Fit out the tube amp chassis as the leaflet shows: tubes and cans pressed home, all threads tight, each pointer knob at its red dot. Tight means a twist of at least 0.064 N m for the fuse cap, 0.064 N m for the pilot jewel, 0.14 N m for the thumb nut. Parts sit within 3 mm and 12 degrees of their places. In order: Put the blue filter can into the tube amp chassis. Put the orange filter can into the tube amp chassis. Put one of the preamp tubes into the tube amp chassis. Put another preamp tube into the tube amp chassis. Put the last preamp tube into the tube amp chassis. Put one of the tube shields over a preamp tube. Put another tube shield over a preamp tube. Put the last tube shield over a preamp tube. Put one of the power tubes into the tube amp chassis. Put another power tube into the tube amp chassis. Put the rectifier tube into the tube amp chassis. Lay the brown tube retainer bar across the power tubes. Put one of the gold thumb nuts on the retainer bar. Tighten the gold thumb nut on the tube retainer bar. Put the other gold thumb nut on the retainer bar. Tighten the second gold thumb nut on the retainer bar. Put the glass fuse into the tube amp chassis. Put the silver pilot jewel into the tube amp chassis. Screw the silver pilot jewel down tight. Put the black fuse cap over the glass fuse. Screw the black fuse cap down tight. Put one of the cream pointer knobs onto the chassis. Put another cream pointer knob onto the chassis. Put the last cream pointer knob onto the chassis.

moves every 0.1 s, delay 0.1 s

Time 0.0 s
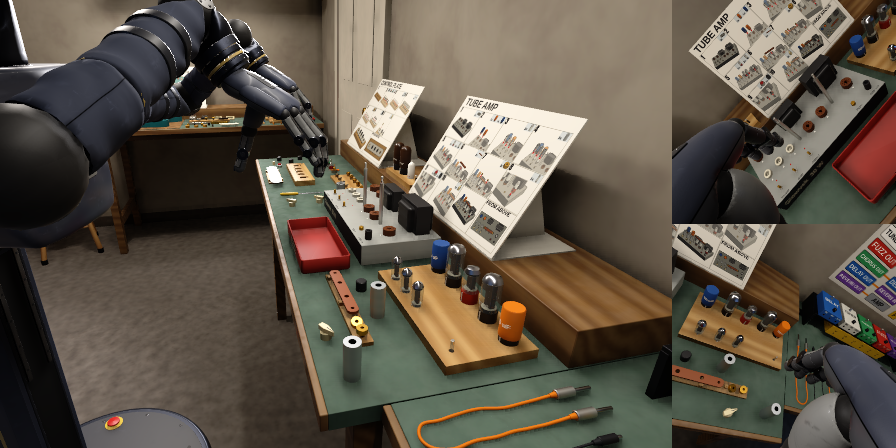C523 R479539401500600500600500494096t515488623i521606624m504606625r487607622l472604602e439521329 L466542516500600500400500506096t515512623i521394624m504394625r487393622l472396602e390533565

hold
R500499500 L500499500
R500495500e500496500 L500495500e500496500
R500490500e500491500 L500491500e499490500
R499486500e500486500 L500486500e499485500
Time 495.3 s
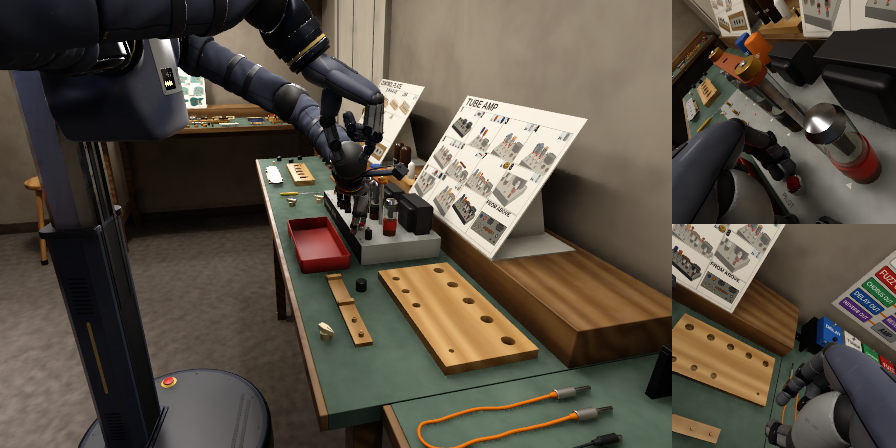C523 R505535397500600500600500506006t515532624i515562625m506543574r490540566l479539560e425493337 L512596480499599510495510401034t503480624i524431625m506431625r490460566l478461559e472532518

L506499502500473498500t514491501i500504500m500505500e499491478
L507499503500488498500t515492501i500504500m500505500
Li500504500m500505500
L508499505t516493502i500504500m500505500
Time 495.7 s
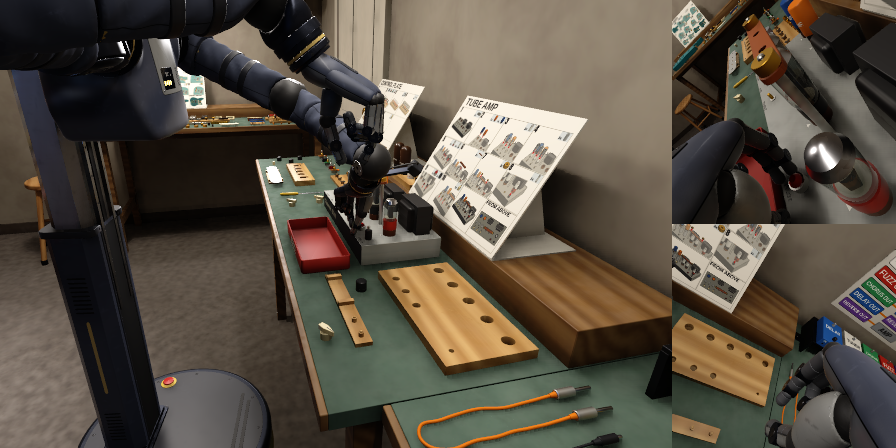C523 R505535397500600500600500506006t515532624i515562625m506543574r490540566l479539560e425493337 L512596479496599510525511404023t499474623i524435625m506436625r490460566l478461559e472528508

Li500499500m500505500
Lt517491502i500499500m500505500
Lt517489501m500505500
Lt517488501m500505500
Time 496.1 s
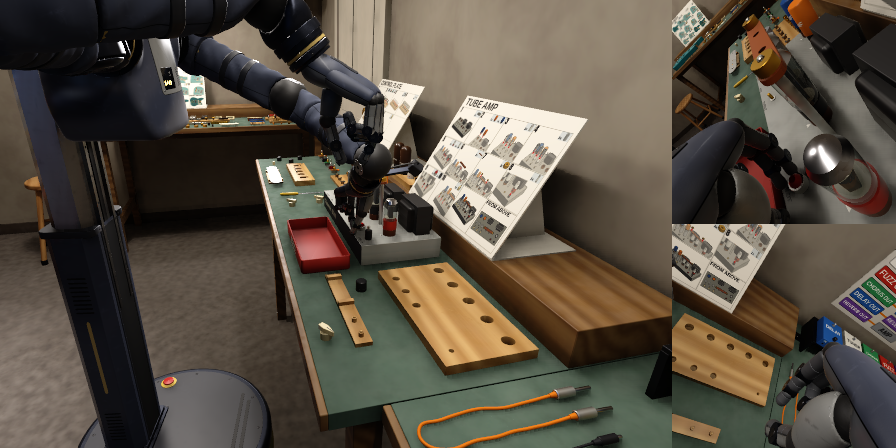C523 R505535397500600500600500506006t515532624i515562625m506543574r490540566l479539560e425493337 L512596479496599510525510404019t498473623i524435625m506442625r490460566l478461559e472528508

Lt517488501m500505500
Lt517487501m500505500
Lt517486501
Lt517488499i500502499m500501499
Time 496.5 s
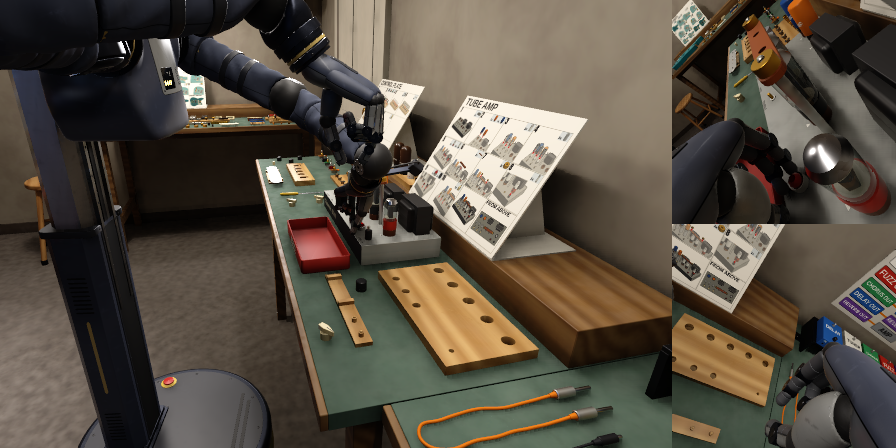C523 R505535397500600500600500506006t515532624i515562625m506543574r490540566l479539560e425493337 L512595479496599509525510404014t498470624i524434626m506448626r490460566l478461559e472528508

Lt517484498i499505499m500502498r500500499l500500499
L507500506501502498500t518479495i499508498m499504497r500500497l501500497
L507501506501517498500t516478494i499509498m499506497
L504501503500533499500r500500497
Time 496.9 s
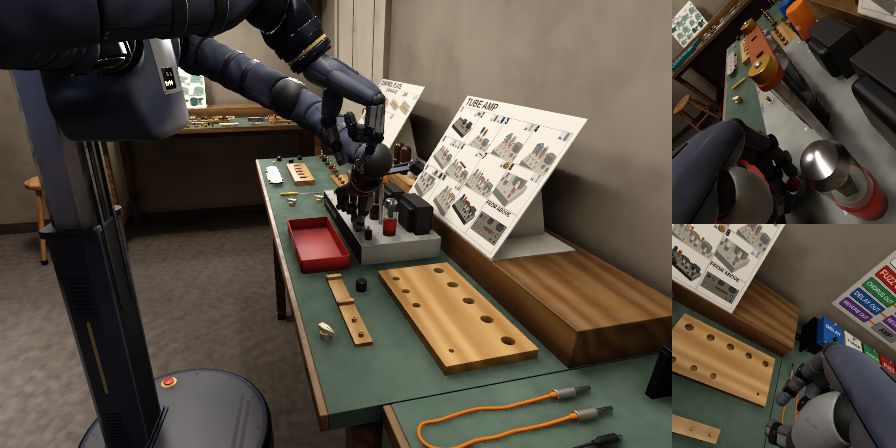C523 R505535397500600500600500506006t515532624i515562625m506543574r490540566l479539560e425493337 L513595480497599510522510403002t508461624i523437625m506449624r491460564l479461557e472528509

L503501503500540499500i499507498r499500497l501499498
L503501503500542500500l501499498e504504536
L503501502501543500500r500500497l500500498e500509538
L503501501500543499500r500499497l500500498
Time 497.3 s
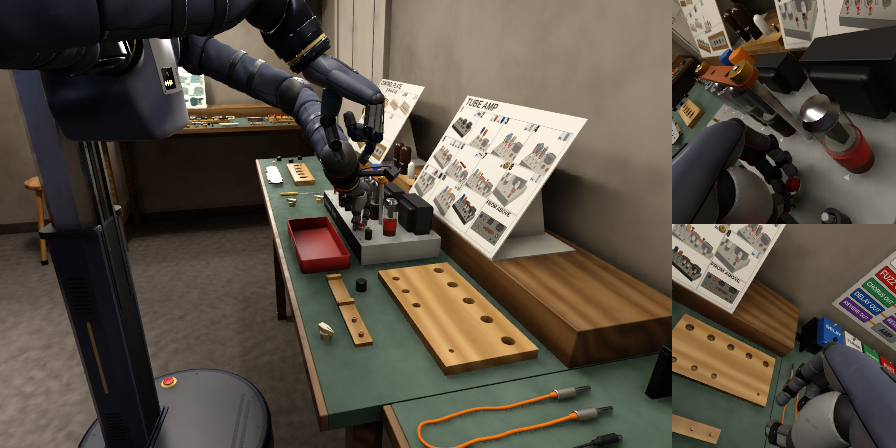C523 R505535397500600500600500506006t515532624i515562625m506543574r490540566l479539560e425493337 L513595480503599510465510407002t508460623i524437625m506450624r490460561l479460555e474528522

L504501501500543499500m500506497l500500498e502495539
L504501500500541500500t506487496i499506498m500505498r500500498
L503500499500526500500t502496499i500502499m500499500r500501501l500500501
L504500499500510499500t499501500i500499500m500496501
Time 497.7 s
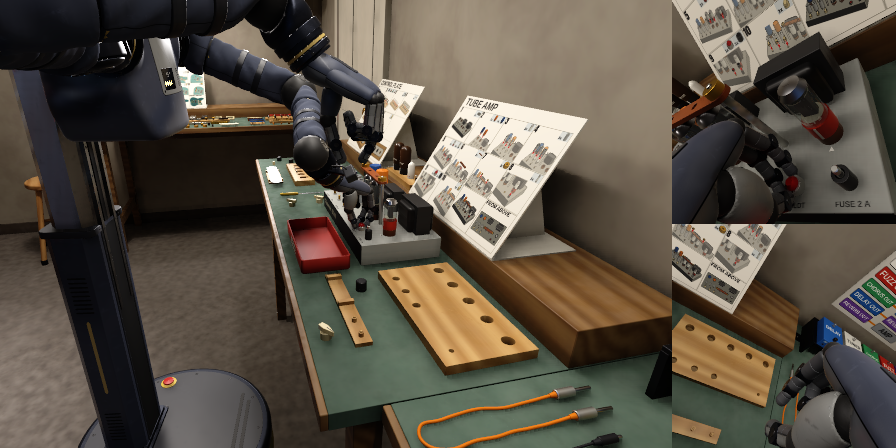C523 R505534397500600500600500506006t515532624i515562625m506543574r490540566l479539560e425493337 L512595481508599507419510442000t510460624i523436625m506453623r490459558l479460553e475527538

Lt499502500i500499500m500494502
L503501499t499503500i500497500m500492502
Lt500504500i500496500m500491502
Lt503515500i500490500m500482502r500500502l500500502
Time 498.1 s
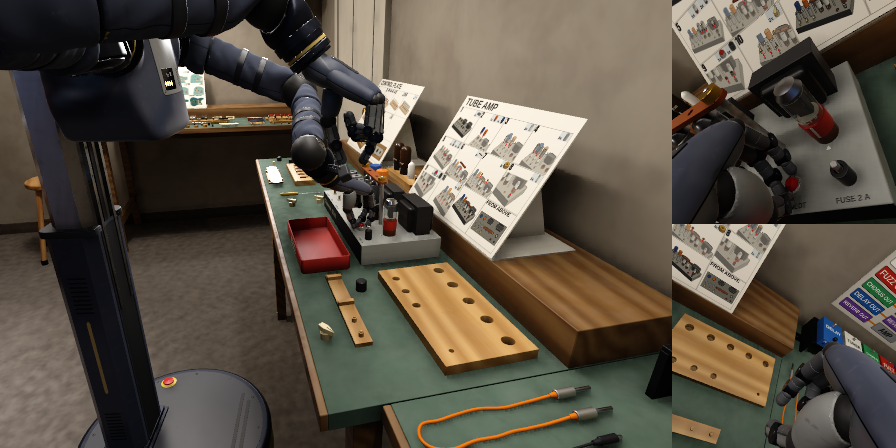C523 R505535397500600500600500506006t515532624i515562625m506543574r490540566l479539560e425493337 L513595481509599507417511445004t508462624i524434625m505453622r490460560l478460554e475527540

Lt506517500i500493500m501479503r500499503l500501504
Lt508517500i500498500m501471504r500500504
Lt507511500i500503500m501486502r500499503
Lt506508501i500505500m500498501r500500502l501500502
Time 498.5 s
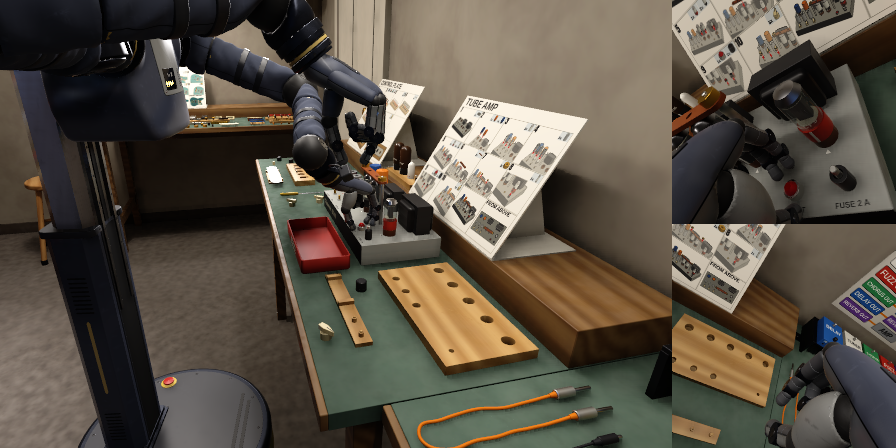C523 R506535397500600500600500506006t515532624i515562625m506543574r490540566l479539560e425493337 L514595481509599506417511445034t514477623i524427625m506428624r490460563l478461558e475526540

Lt505505501i500503500m500505501r500500502
Lt501497501i500501500m500501500
Lt498486499i500503499m500501499r500500499l500499498
Lt499479497i499506499m500504498r500500497l501500497
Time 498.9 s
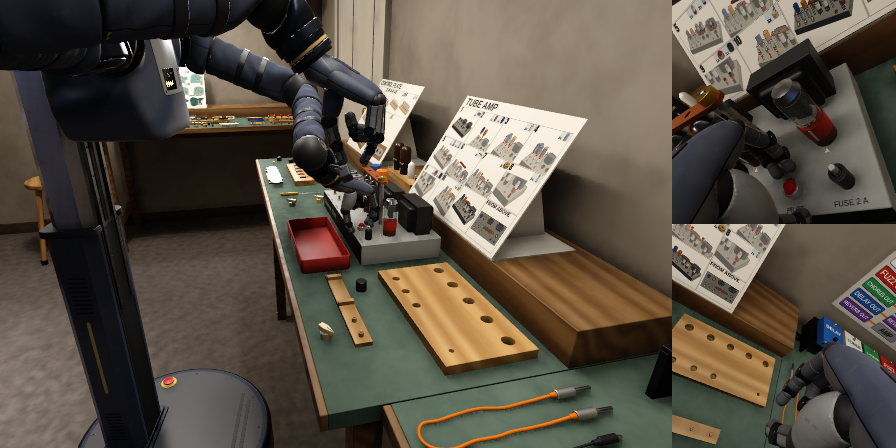C523 R505535397500600500600500506006t515532624i515562625m506543574r490540566l479539560e425493337 L513596481509599506417511445036t518481624i524431625m506429625r490460565l479461559e475527540

Lt499482496m500505498l501500497
L502500502500495500500t500481495i499505499m500505498r500500497l501500498
L504500503500476500500t500484496i500503499m500502500r500500497l500500498
L506500503500456500500t500502501i501496501m500498502r499499503l500500502e495515463
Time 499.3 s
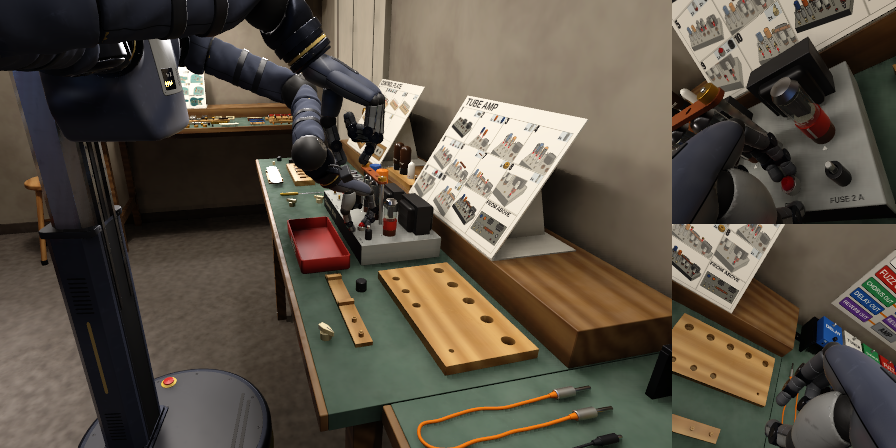C523 R505535397500600500600500506006t515532624i515562625m506543574r490540566l479539560e425493337 L513595480508599506421510440025t514474624i523435625m506434623r491460562l479461556e475527539

L505500503500447500500i501495502r500500505l500501503e493515455
L505500502501445499500t507501501i501494502e493507452
L504500500501445499500t510497500i500499500r500500502l500500502e497492451
L504500500501450499500t514495500e499484455
